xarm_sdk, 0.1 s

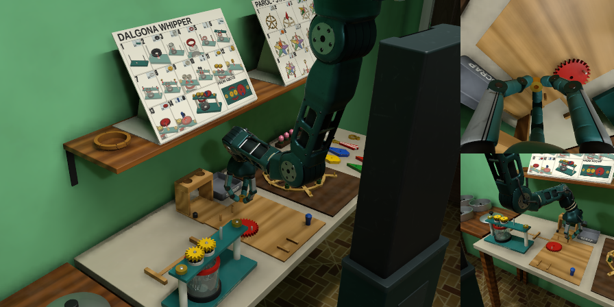R 462 -79 871, 1 0 -100, -53 85 0, 16, tips 0 -18 152, 13 8 152, -13 8 152. Base. Camera -525 797 1698, 68 -57 -45, -64 -77 0
arm.set_servo_cartesian([462.3, -78.7, 871.0, -180.0, 0.4, -147.8])
arm.set_gripper_position(92)
arm.move_thumb(0.0, -17.7, 152.3)
arm.move_index(13.5, 7.8, 152.4)
arm.move_middle(-13.4, 7.8, 151.8)
base.move(0.0, 0.0, 0.0)

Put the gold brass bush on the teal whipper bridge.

arm.set_servo_cartesian([445.0, -60.4, 886.9, -180.0, 0.4, -142.8])
arm.set_gripper_position(7)
arm.move_thumb(0.0, -9.7, 148.7)
arm.move_index(2.6, 1.4, 146.5)
arm.move_middle(-2.6, 1.4, 146.3)
